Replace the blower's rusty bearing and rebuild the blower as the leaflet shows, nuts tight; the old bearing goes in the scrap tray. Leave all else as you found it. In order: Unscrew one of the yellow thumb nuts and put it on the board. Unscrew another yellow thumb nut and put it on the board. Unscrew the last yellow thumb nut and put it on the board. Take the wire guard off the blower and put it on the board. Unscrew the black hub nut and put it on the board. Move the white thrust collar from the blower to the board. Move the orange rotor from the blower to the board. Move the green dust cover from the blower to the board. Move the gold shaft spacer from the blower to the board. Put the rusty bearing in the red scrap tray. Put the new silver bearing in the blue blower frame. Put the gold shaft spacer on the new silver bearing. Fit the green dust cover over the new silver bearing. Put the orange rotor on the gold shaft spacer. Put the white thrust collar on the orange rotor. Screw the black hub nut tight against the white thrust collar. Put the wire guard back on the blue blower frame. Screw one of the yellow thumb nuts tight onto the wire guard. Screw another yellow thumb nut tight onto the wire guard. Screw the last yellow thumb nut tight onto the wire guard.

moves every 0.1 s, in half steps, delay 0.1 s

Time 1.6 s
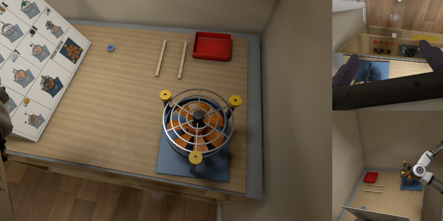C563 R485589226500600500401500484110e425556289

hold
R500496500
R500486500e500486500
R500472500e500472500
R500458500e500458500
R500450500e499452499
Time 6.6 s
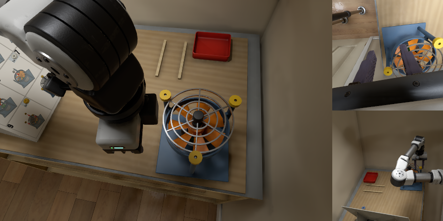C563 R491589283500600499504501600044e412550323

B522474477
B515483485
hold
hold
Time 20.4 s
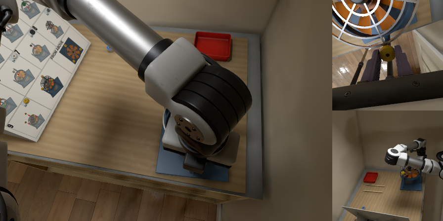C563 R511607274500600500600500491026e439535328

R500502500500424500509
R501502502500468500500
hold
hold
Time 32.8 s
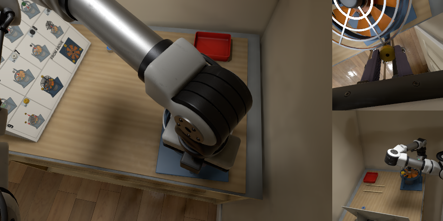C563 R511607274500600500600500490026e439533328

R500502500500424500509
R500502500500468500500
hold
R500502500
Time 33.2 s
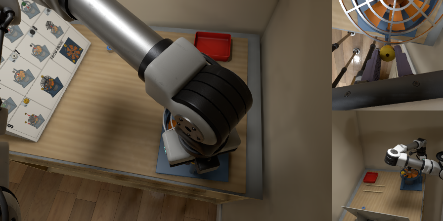C563 R511607274500600500597500525039e439534328

hold
R500500500500510500500
R500500500500550500500e501524508
R500500500500594500500
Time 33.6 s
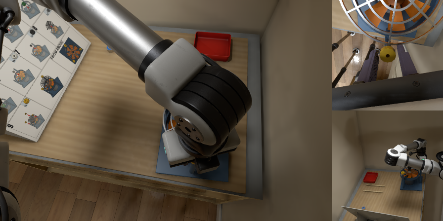C563 R511608274499600500598500520035e439536329

R500500500500618500500
R500500500500624500500
R499500498500624500500
R500500500500624500500e503542509
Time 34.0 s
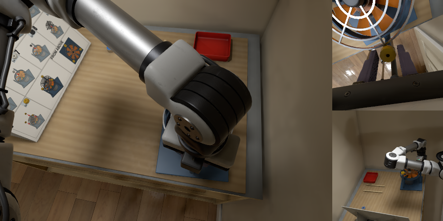C563 R511607274500600500575500434035e440543330

R500500500500624500500
R501502502500626500500
R500500500500626500500
R502500499500624500500
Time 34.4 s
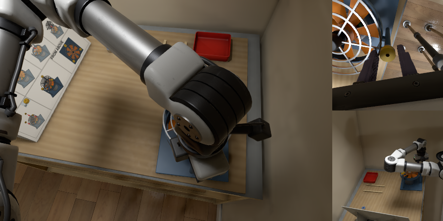C563 R511608274500600500497500400035e441550332

R500500500500624500500
R501502502500624500500e503530503
R500500500500624500500
R500500500500624500500
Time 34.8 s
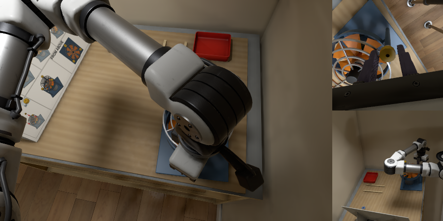C563 R511608275500600500429500430035e441556332

R500500500500626500500
R500500500500626500500e506528500
R500500500500624500500
R500500500500624500500e501516502
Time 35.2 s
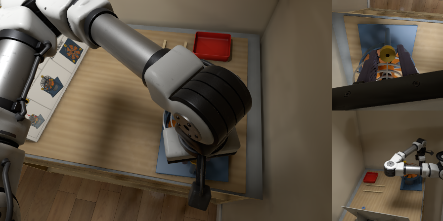C563 R511608275500600500400500509035e442561332

R500498500500624500500e496486501
R500500500500626500500
R500502500500626500500
R500502500500624500500
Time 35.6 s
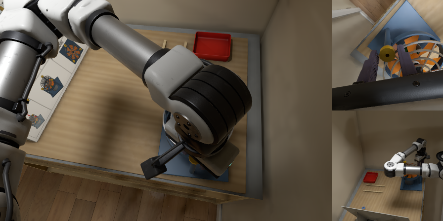C563 R511607275500600499443501582035e442561332

R499500498500624500500
R499500498500616500465
R500500500500576500500
R501500502500532500500
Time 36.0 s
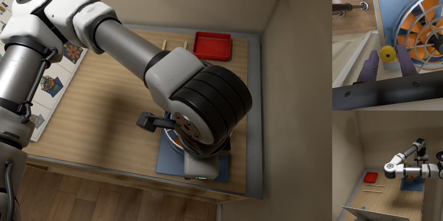C563 R511608274500600499522501598035e443564332

R500500500
hold
hold
hold
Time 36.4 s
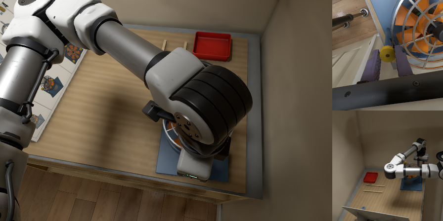C563 R511608274500600499528501596026e443564332

hold
R500500500500450500500e490464501
R500500500500400500500e485440501
R500500500500374500500
R500500500500372500500
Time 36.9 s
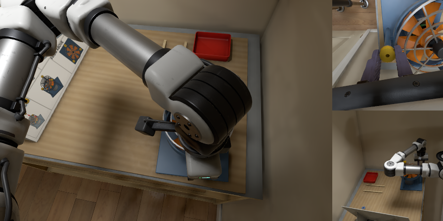C563 R511608274500600499474501597026e441556332

R500500500500372500500
R500500500500372500500
R500500500500372500500
R500500500500370500500
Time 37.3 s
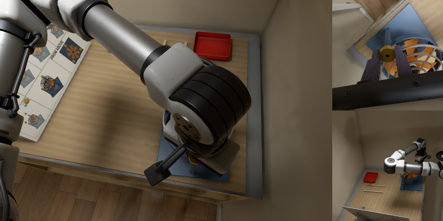C563 R511608274501600500408501540026e440550332

R500500500501370502500
R500500500501372502500
R500500500500372500500
R500500500500372500500e497486497
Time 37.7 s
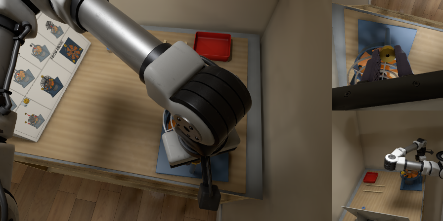C563 R511607275501600500412501453026e440543330

R500500500498372501500
R500500500498372501500
R500502500500372500500
R500502500500372500500
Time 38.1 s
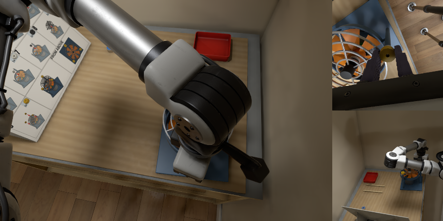C563 R511607275500600501482501402026e439538329

R500502500498372501500
R500502500498372501500e498482494
R500502500500372500500e501512504
R500502500500372500500e500518506
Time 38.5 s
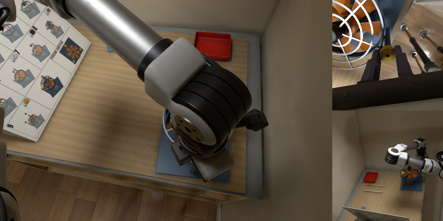C563 R511607274500600501573500432026e439534328

R500502500498370501500e498502501
R500502500500378500500e503506501
R500500500500422500500
R500498500500468500500e501512504
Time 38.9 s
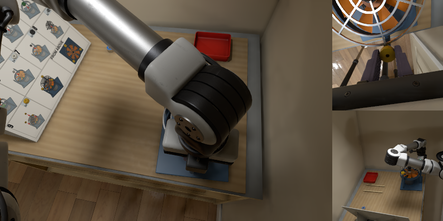C563 R511607274500600500600500492026e439535328

R500494500
R500492500
hold
hold
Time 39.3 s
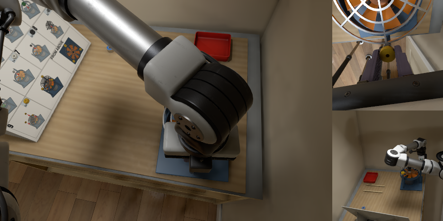C563 R511606274500600500600500495026e439535328

hold
R498476501500504500500
R498456507500510500500
R496452533500524500500
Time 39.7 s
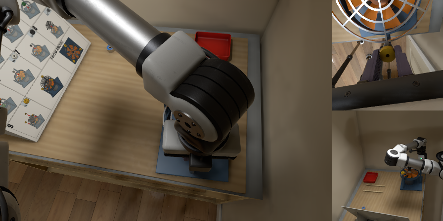C563 R510602275500600500600500491026e437534328

R495464561500538500500
R489480594498554501500
R485494619500566500500e432552506
R483508632500572500500e434562505
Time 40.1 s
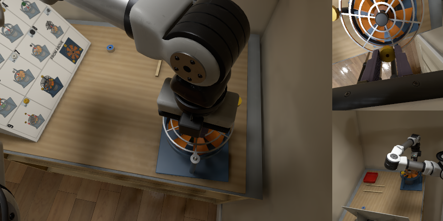C563 R509597292500600499591500458026e426540329

R486518633502574499500
R487532631502574499500
R489544626502574499500
R490564615502572499500
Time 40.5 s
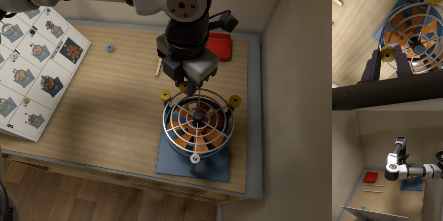C563 R506604322500600499553499415026e416551329

R494580603502572499500
R495598586502572499500
R493612568502574499500
R493626549502574499500
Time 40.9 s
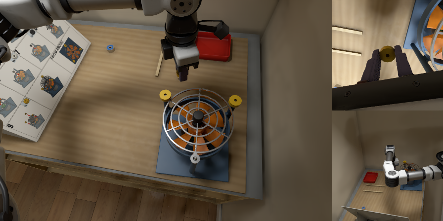C563 R505621337500600499512499401026e415562329

R496632533502572499500
R499618517502562499500
R503594508502548499500
R503562501502528499500
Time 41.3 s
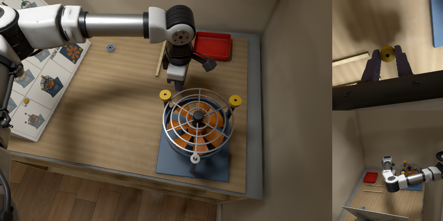C563 R504644341500600500469500405026e416573329

R502538499501510497518
R502518499
R500506500500500500500
hold
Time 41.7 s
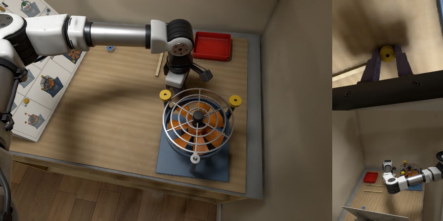C563 R504649341500600500464500407032e416575329

hold
hold
hold
hold
R501476502e496496499
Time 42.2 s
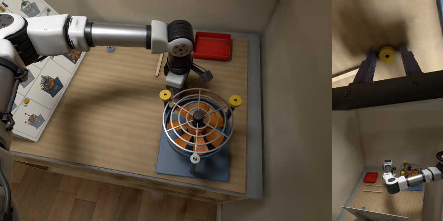C563 R504649341500600500464500407044e416575329

R499450503
R501430502500506500500
R500426500500518500500
R499424498500548500500
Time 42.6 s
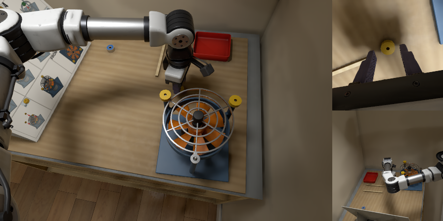C563 R504637342500600500459500409044e415569329

R497424497500578500500
R497422491500596500500
R495422485500598500500
R494426477500598500500e492468496
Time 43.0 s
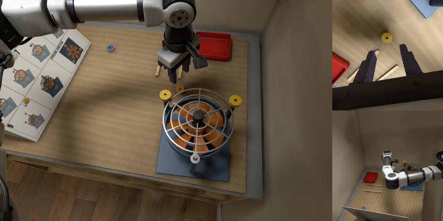C563 R504623340501600500420501441044e414560329

R490430470498600501500e488478496
R487438462498600501500
R485444456500598500500
R484454446500598500500
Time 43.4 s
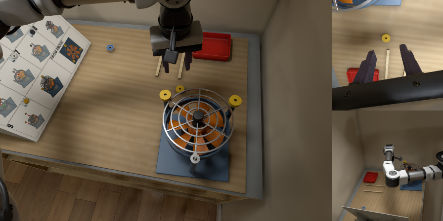C563 R502610334501600500400501506044e411555328

R484460440500600500500
R482470434500600500500
R481478430500596500500
R481486437501586502500
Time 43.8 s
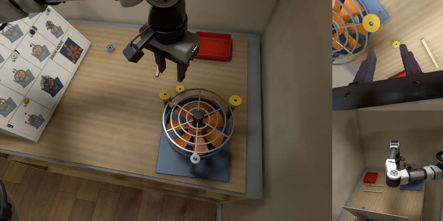C563 R498602321501600500427501569044e408554327

R485490448499570503500
R492496469498542501500
hold
R499500498500502500500
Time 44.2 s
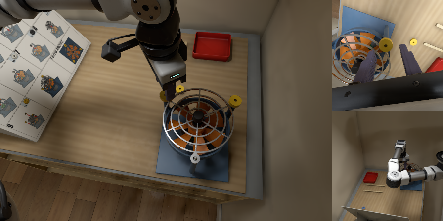C563 R495600312500600499462501592044e407555326

R500500500
hold
R500504500500492500500
R500512500500478500500
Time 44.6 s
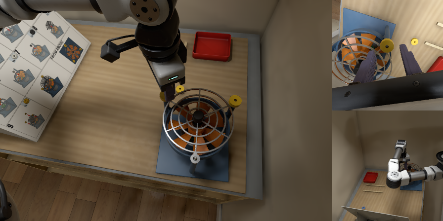C563 R495601312500600500460500592044e407555326

R500518500500466500500
R499520498500464500500
R499522496500472500500e498516501
R497526499500484500500e494518500
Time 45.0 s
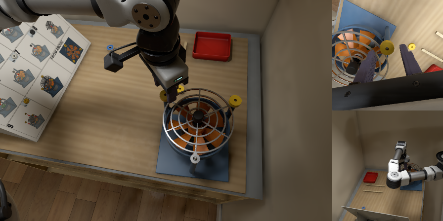C563 R495604312500600500441500580044e407556326

R498524501
hold
R500504500
hold
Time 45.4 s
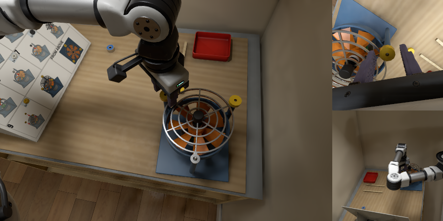C563 R495608312500600500439500579044e406558326

R500500500500500500460
R500500500500500500460
R500500500500500500460
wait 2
R500500500500500500467
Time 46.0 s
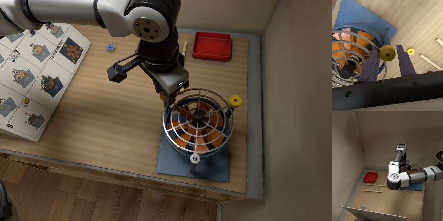C563 R495608312500600500439500579026e406558326

hold
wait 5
R500500500500452500500
R500500500500404500500
R500500500500376500500
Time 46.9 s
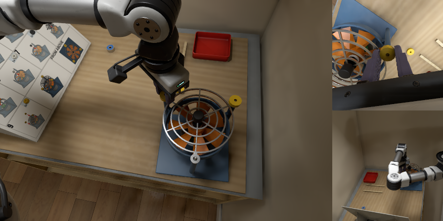C563 R495608312500600500424501565026e406556326

R500500500500374500500
R500500500500374500500
R500500500500374500500
R500500500500374500500
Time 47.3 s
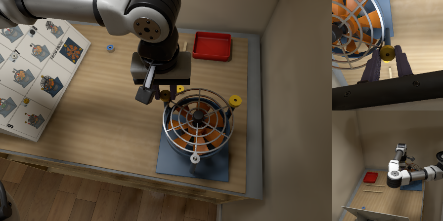C563 R495608312501600500401501483026e406551325

R500500500500374500500
R500500500500374500500e499480496
R500500500500374500500
R499500498500374500500
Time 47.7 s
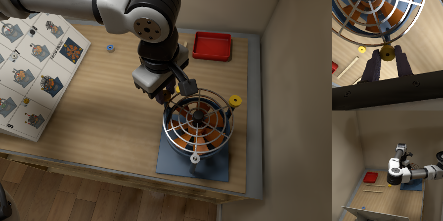C563 R495608312500600500460501408026e405546325

R499500498500374500500
R499500498500374500500
R499500498500374500500
R499500498500374500500
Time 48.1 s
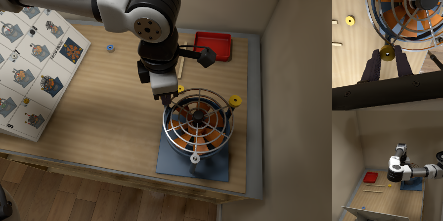C563 R495608312500600501536501407026e406539323

R501500497500374500500
R501500497500374500500
R499500498500376500500e500500500
R499500498500376500500e499510503
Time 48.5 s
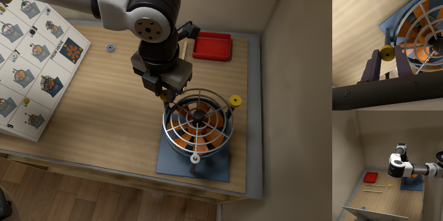C563 R495608312500600500595501468026e406534321

R500500500500374500500
R500500500500374500500e501504502
R500500500500382500514
R500500500500422500509e496504501
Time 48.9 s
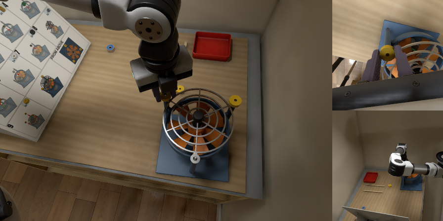C563 R495608312499600500585501552026e406535322

hold
hold
R500500500500500500500
hold
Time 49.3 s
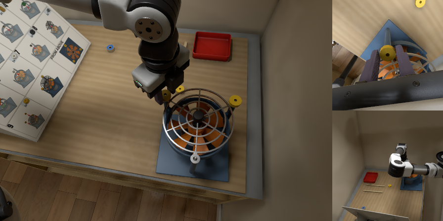C563 R495608312499600500571500571035e406534322

R500500500500508500500
R500500500500548500500
R500500500499594498500
R500500500499620498500
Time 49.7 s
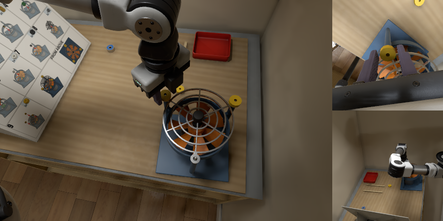C563 R495608312499600500584501554035e406537322

R500500500500624500500
R499500498500624500500
R502500499500624500500e501538510
R500500500500624500500
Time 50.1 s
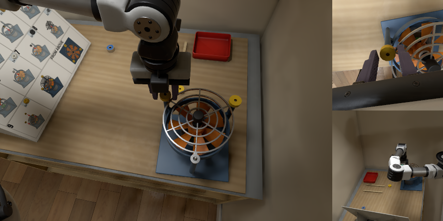C563 R495607312500600500596500471035e405544324

R500502500500626500500
R500502500500626500500
R500500500502624499500
R500500500500624500500
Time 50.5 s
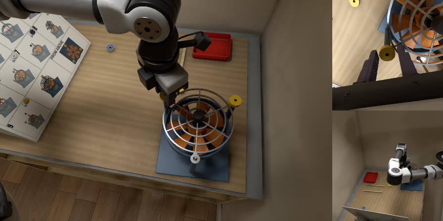C563 R495608312500600500539500408035e406549325

R500500500500624500500
R500500500500624500500e499530504
R501500502500624500500
R501500502500626500500
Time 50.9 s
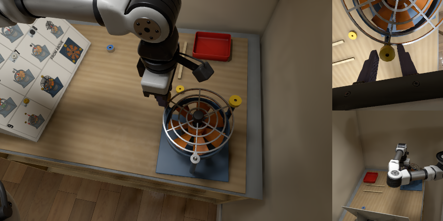C563 R495608312500600500455500411035e406555326

R500500500500626500500
R499500498500624500500
R500500500500624500500
R501500502500624500500e505524503
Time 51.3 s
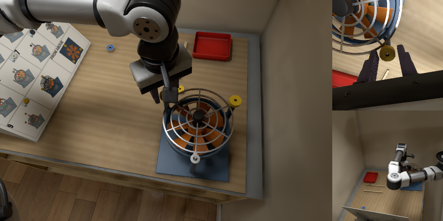C563 R495608312501600500403501477035e406558326

R500502500500624500500
R500502500500624500500
R500500500500626500500e504502501
R500498500500626500500e497480499
